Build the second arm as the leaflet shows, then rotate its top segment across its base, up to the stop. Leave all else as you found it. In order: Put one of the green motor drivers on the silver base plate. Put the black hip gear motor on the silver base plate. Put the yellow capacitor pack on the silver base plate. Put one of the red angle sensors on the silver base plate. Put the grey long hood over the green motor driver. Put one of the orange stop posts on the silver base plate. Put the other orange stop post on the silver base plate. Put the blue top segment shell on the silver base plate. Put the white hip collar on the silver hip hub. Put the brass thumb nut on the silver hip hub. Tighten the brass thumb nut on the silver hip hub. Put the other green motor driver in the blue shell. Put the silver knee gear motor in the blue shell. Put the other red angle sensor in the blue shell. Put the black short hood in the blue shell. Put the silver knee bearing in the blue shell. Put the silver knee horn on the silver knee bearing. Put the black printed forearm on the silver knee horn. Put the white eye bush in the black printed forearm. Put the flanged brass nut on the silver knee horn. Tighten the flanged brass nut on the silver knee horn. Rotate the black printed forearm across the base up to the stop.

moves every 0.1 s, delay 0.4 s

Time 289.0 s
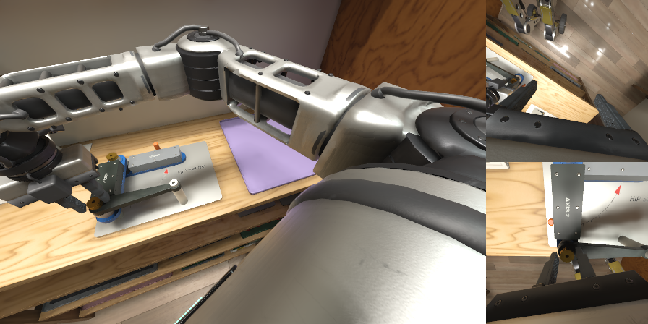C550 R423582293500600500571500570033e488526325 L400523230500600500426500433110e413482160 E458550

R500500500500446500500
R500500500500446500500
R500500500500445500500
R500500500500445500500
R500500500500446500500
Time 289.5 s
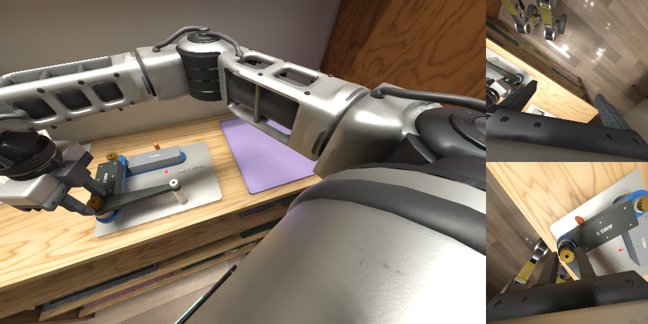C550 R423582293500600500489500599033e488527325 L400523230500600500426500433110e413482160 E458550

R500500500500446500500
R500500500500446500500
R501500500500446500500
R501500500500446500500
R500500500500446500500
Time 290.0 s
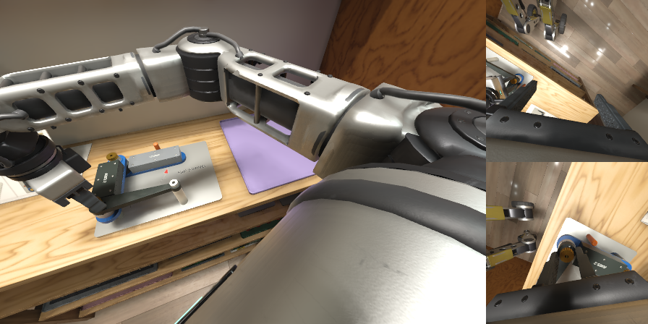C550 R423582293500600500410500544033e488527325 L400523230500600500426500433110e413482160 E458550

R500500500500446500500
R500500500500446500500
R500500501500446500500
R500500501500446500500
R500500500501446500500
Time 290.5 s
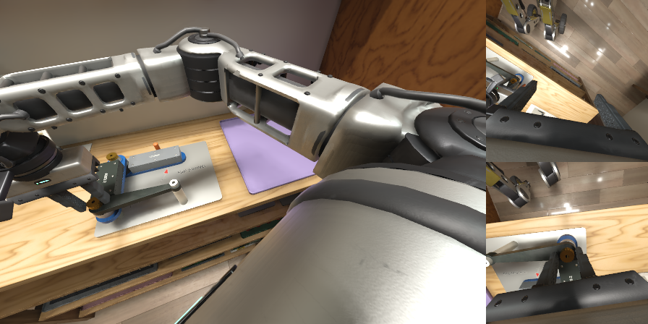C550 R423582293500600500420500439033e488527325 L400523230500600500426500433110e413482160 E458550

R500500500501446500500
R500500500500457500500
R500500500500479500500
hold
hold
